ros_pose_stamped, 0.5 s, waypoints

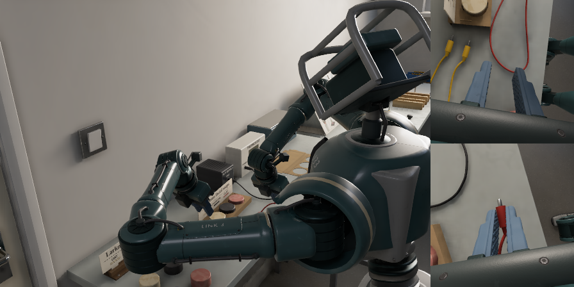R 371 -261 907, -4 -50 -87, -100 8 0, 11. L 446 45 1002, -4 -50 -87, -100 8 0, 28. Base. Camera -174 842 1604, 54 -75 -37, -82 -57 -4
right_pose: {position: {x: 0.3708, y: -0.2613, z: 0.9066}, orientation: {x: 0.655, y: -0.710, z: 0.178, w: 0.189}}
right_gripper: {position: 0.0110}
left_pose: {position: {x: 0.4455, y: 0.0451, z: 1.0020}, orientation: {x: 0.656, y: -0.709, z: 0.176, w: 0.191}}
left_gripper: {position: 0.0284}
base: {forward: 0.0000, left: 0.0000, turn_left: 0.000}

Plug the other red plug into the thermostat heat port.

right_pose: {position: {x: 0.3608, y: -0.4077, z: 0.9204}, orientation: {x: 0.669, y: -0.695, z: 0.184, w: 0.186}}
right_gripper: {position: 0.0004}
left_pose: {position: {x: 0.4242, y: -0.1465, z: 0.9393}, orientation: {x: 0.653, y: -0.712, z: 0.173, w: 0.192}}
base: {forward: -0.0003, left: 0.0003, turn_left: 0.000}
